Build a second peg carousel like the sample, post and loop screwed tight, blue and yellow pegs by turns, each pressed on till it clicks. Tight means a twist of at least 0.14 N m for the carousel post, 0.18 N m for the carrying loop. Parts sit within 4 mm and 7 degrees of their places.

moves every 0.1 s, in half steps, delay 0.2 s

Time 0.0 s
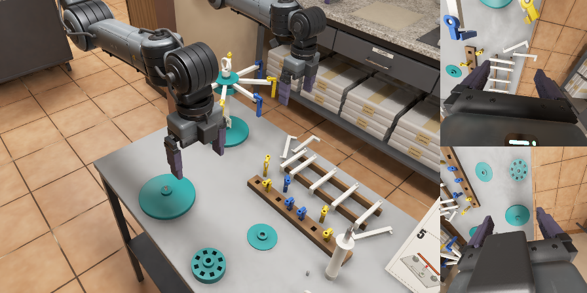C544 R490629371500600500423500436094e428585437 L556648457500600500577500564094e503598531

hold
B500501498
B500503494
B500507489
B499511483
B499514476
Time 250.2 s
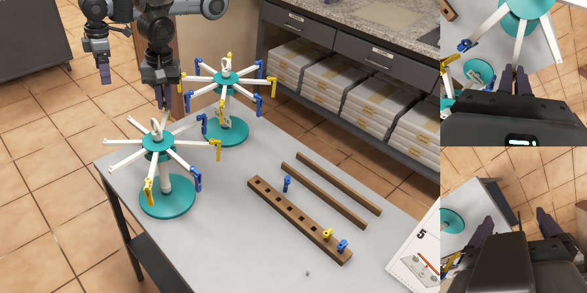C544 R408648487491600497460500592094e493606530 L463644439499600496400500502012e509538398

L500512500
L500512500
L502514499
L502516499
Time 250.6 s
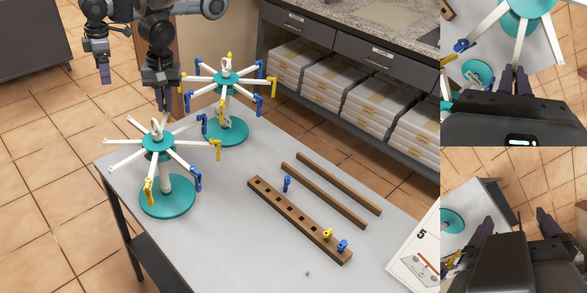C544 R408648487491600497460500592094e493606530 L463646439499600495400499502012e509539398

L502518499
L502514499
L502512499
hold
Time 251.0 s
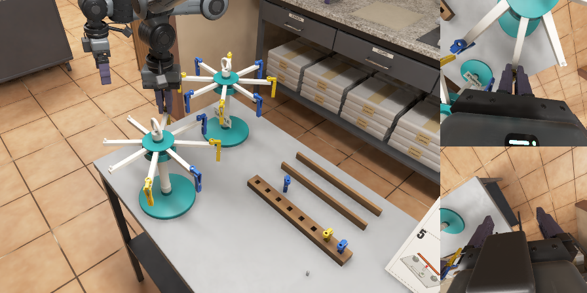C544 R408648487491600497460500592094e493606530 L463648439499600495400499502012e509540399

hold
L502506499
L502502499
L502500499
L502498499500500500516
L502498501
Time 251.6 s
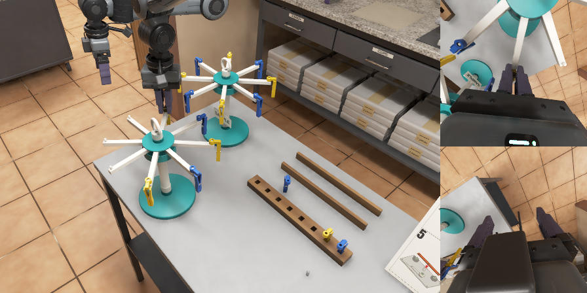C544 R408648487491600497460500592094e493606530 L463647439499600495400499502012e509540399

hold
hold
hold
hold
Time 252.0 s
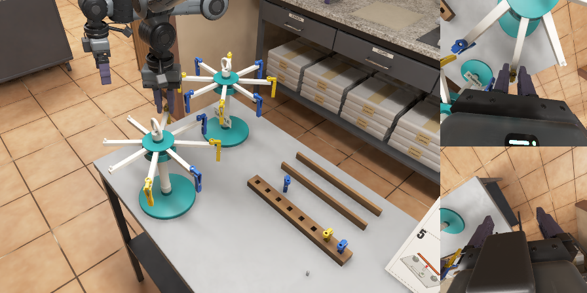C544 R408648487491600497460500592094e493606530 L463647439499600495400499502028e509539398

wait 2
L500490500
L502480499
L509468497
L526458491
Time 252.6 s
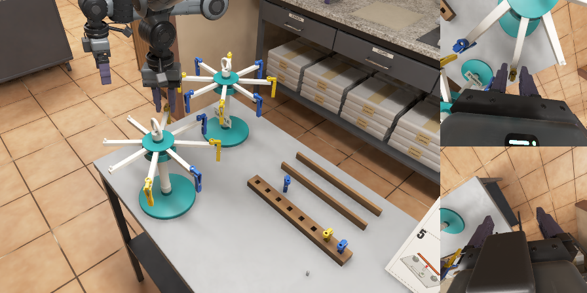C544 R408648487491600497460500592094e493606530 L464645439499600495400499502028e509538398

L557454478
L586458465501500498500e549464429
L604470458502502499500e561468422
L612482454
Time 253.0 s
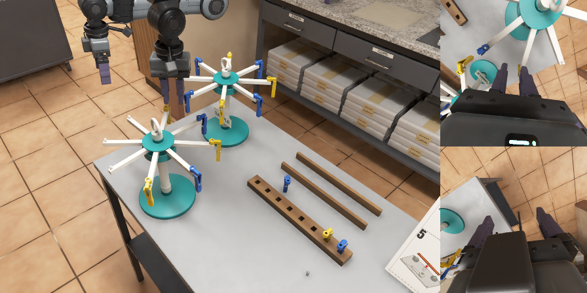C544 R408648487491600496460500592094e493607530 L475635435499600496400499502028e516531387

L614494455
L618510454501502498500
L616522454502502499500
L612532454502502499500e584518442
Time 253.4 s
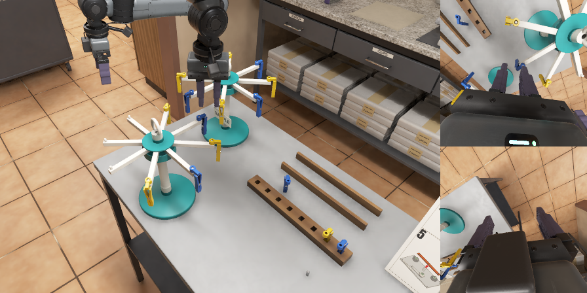C544 R408648487491600496460500592094e493607530 L500634425499600497400499503028e532530371

L609544458502502499500e589532448
L604554460502502499500e605558448
L599566463e618578456
L593576463500502500500e613568472
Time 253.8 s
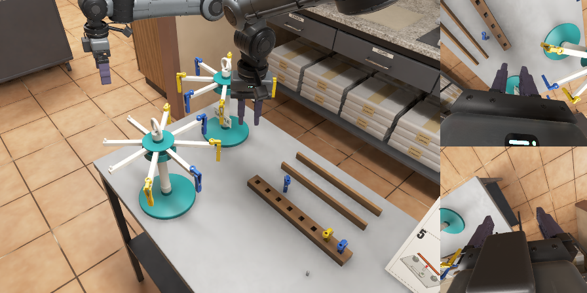C544 R408648487491600496460500592094e493606530 L524643416499600499400499505028e553538359

L583588467500502500500e606558482
L569594471502502501500
L553598478e558544501
L536592484e533544508
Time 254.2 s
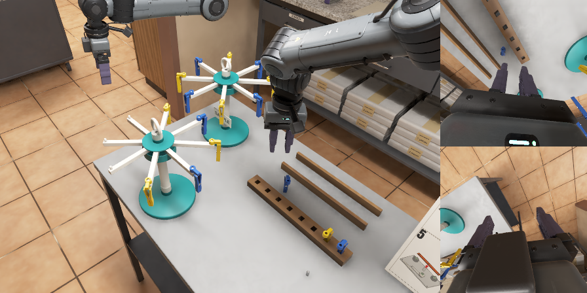C544 R408648487491600496460500592094e493607530 L541659409500600499400500506028e572549355

L517568493e510534507
L505542497e496522507
L498524499e493512504
L500512500e497506503
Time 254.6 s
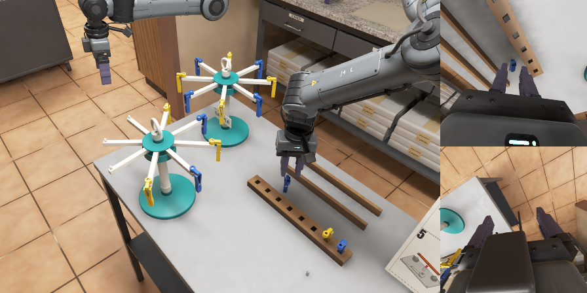C544 R408648487491600497460500592094e493606530 L548677407500600500400500506028e580558356

L500506500e499504502
hold
hold
L499500502
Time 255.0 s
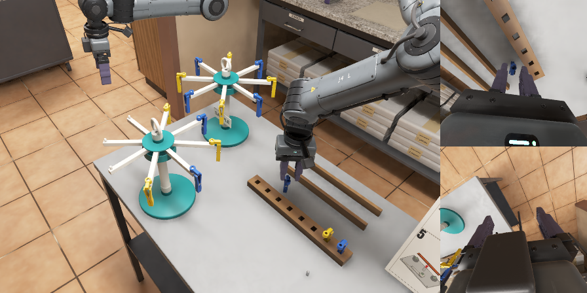C544 R408648487491600497460500592094e493606530 L548679406499600500400499506028e579560357

hold
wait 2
L501510498501500498500
L501518498
L500524500
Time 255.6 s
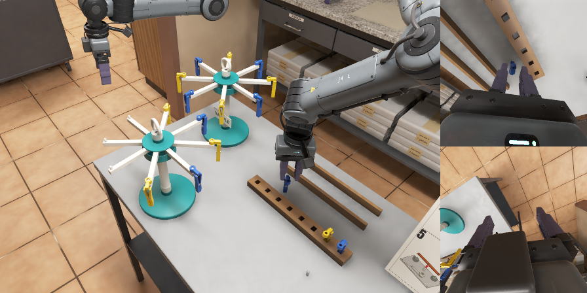C544 R408648487491600497460500592094e493606530 L548680407500600500400500506028e578560357

L501524498
L501520498
L500512500
L500506500
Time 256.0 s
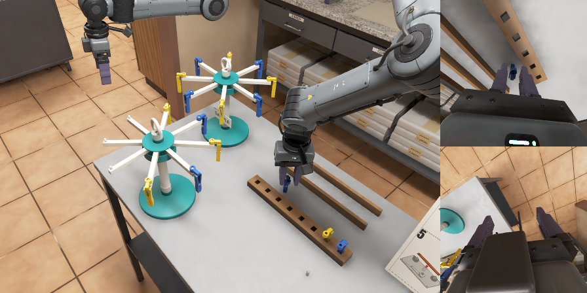C544 R408648487491600497460500592094e493606530 L548685406500600500400500506028e576563358

hold
hold
L500500500500500500472
hold
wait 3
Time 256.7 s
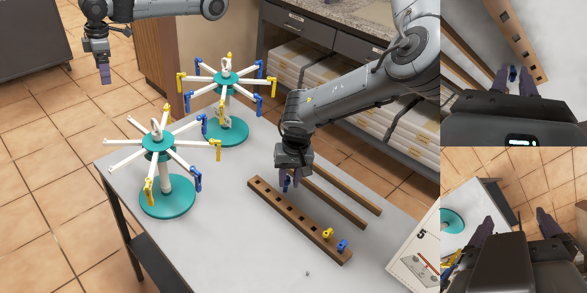C544 R408648487491600497460500592094e493606530 L548686406500600500400500506028e576563358

hold
hold
hold
hold
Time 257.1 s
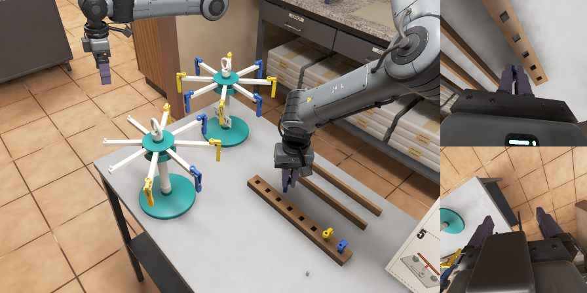C544 R408648487491600497460500592094e493606530 L548686406500600500400500506012e576563358

hold
L500494500
L500486500
L500474500
L498460499
L492440500500496500500
L485426500501492498500
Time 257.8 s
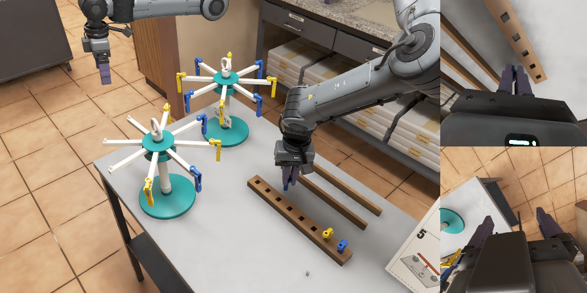C544 R408648487491600497460500592094e493606530 L548682407500600500400500506012e579560357

L471418500499490498500
L456418499499490498500e477466493
L441424501501488498500e461470497
L430430502500486500500e447472503
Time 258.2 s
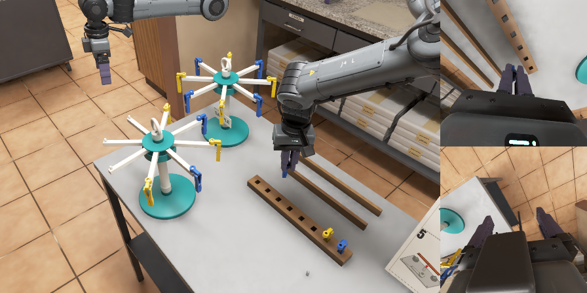C544 R408648487491600496460500592094e493606530 L545667406500600500400500501012e580555356

L425434507498486499500e438476504
L422438508499486498500e433476509
L419446511501484498500
L414450514500484500500
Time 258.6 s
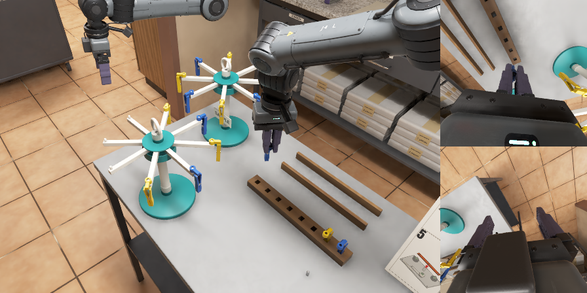C544 R408648487491600497460500592094e493607530 L528650407501600500400501490012e567547356

L414454516498484499500e422468522
L411456517498484499500e419456528
L411460519500484500500e421454533
L412464521500484500500e426456536
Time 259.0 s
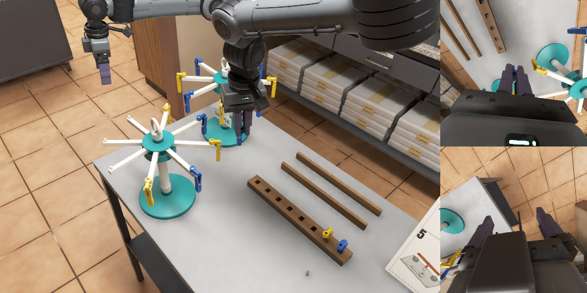C544 R408648487491600497460500592094e493606530 L509639410501600499403501478012e550540360

L411466525500484500500e430466544
Re500502500 L408470527500484500500e429462549
L412474528498484499500e432470553
L405472530499484502500e434468559
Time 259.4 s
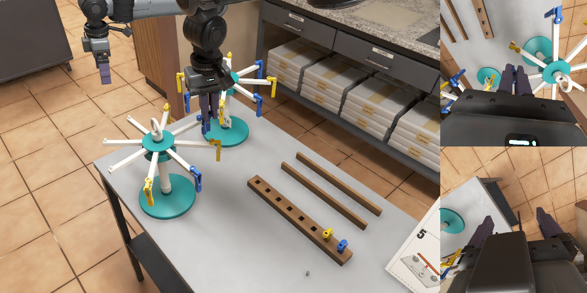C544 R408648487491600497460500592094e493607530 L492632414501600499406501467012e538534367

L409482533500484500500e437474564
L410482535498484499500e437486571
L407484539498484499500e440498574
L411490540500484500500e446502576
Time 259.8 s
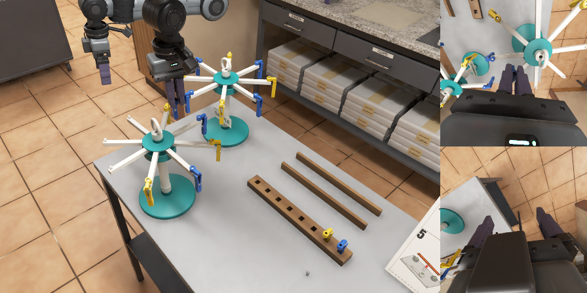C544 R408648487491600497460500592094e493606530 L469626421503600499411502454012e519526384

L413496540499484502500
L412502542498484501500
L413514545498486501500
L421528541499488502500
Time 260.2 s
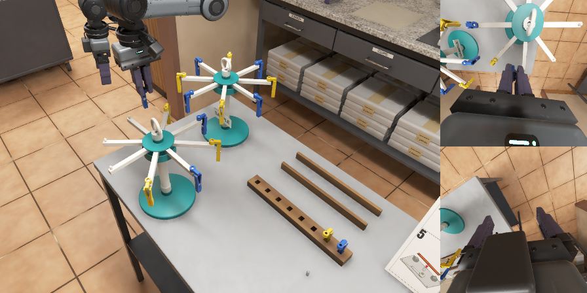C544 R408648487491600497460500592094e493607530 L449624430503600499417502444012e507529403

L451550518499488502500
L483568493499488502500
L513562472499490502500
L527544464498492499500
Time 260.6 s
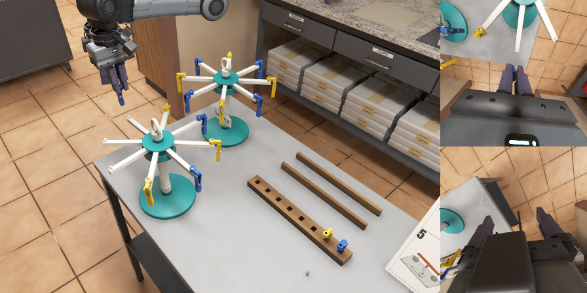C544 R408648487491600497460500592094e493607530 L436630437503600499423502437012e501536419

L521530471500494500500
L513522485
L506514495
L501510498
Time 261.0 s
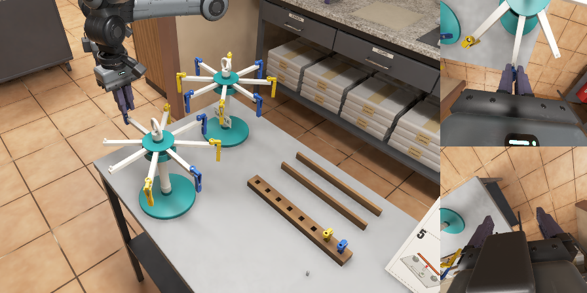C544 R408648487491600496460500592094e493607530 L440641431503600498427501432012e503542413

hold
L500502500
hold
hold
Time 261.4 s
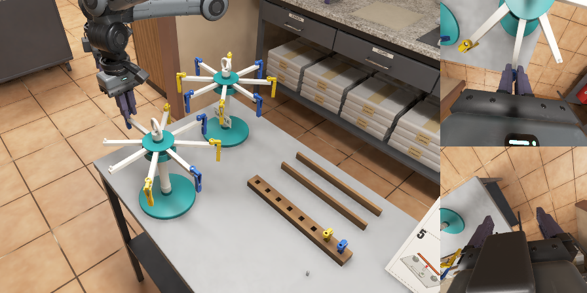C544 R408648487491600497460500592094e493607530 L440643430503600499427501432012e503544413

hold
L500504500499500498500
L500508500497498495500
L501510502
L502510501
L501510498
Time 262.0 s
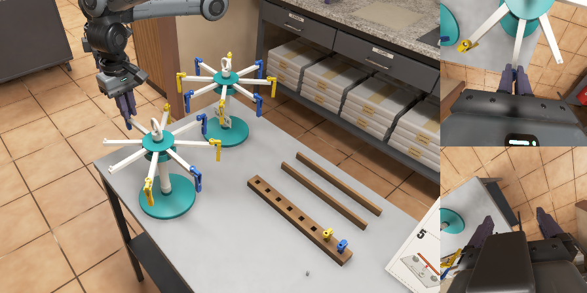C544 R408648487491600497460500592094e493607530 L440644430505600498427502431012e502545415

L501512498
L502512499
L502514499
L502516499
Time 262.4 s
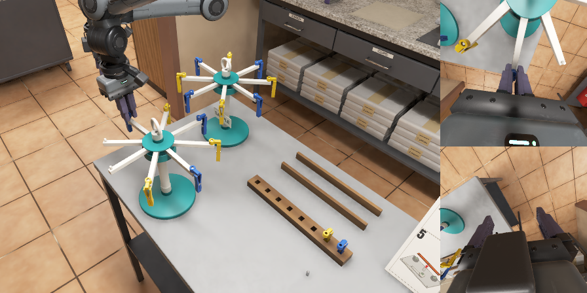C544 R408648487491600497460500592094e493607530 L440646430505600498428502431012e502546416

L502518499
L502514499
hold
hold
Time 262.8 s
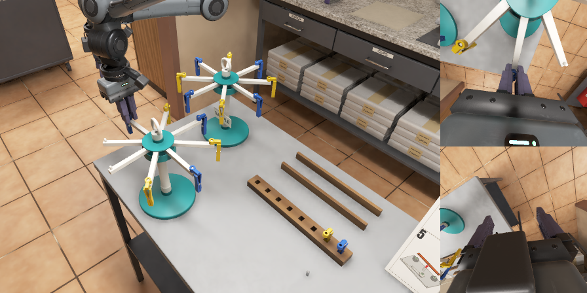C544 R408648487491600497460500592094e493607530 L440647430505600498428502431012e502547417

L504508501
L504502501
L504500501
L504498501501500498516
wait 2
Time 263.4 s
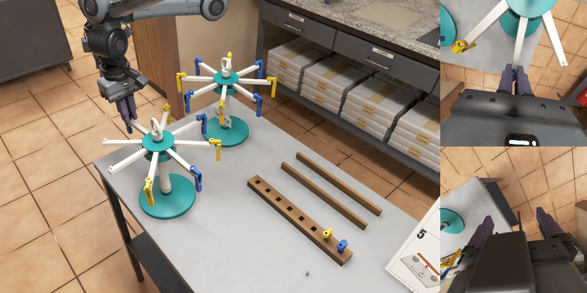C544 R408648487491600497460500592094e493607530 L440647430505600497428502431012e502547417

hold
hold
hold
hold
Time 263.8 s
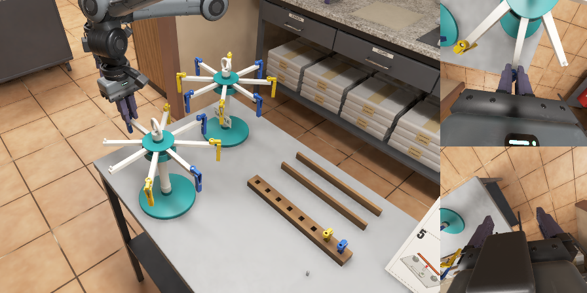C544 R408648487491600497460500592094e493607530 L440647430506600498428502431026e502547417

hold
L498490499
L500478500
L504462499499496502500
L515448498499492502500
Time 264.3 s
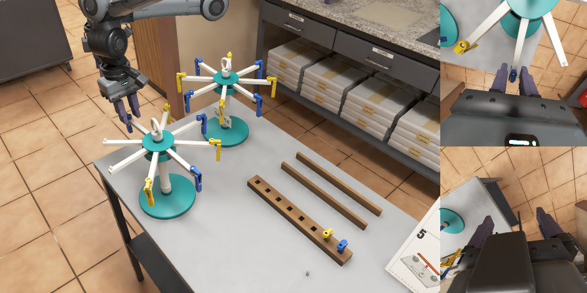C544 R408648487491600497460500592094e493607530 L440646430506600498428502431028e502546417

L546446493500486500500
L579448488500480500500e540444403
L604464479499476502500e553444393
L619482473500472500500e563466396
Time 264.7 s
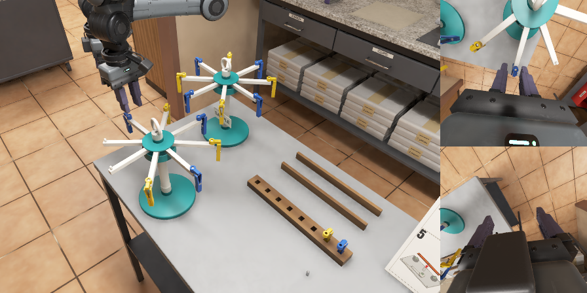C544 R408648487491600497460500592094e493607530 L447635429505600497433501425028e508536401

L625496467500468500500e572490399
L624502462500468500500e575500410
L623512458500468500500
L620516455500466500500
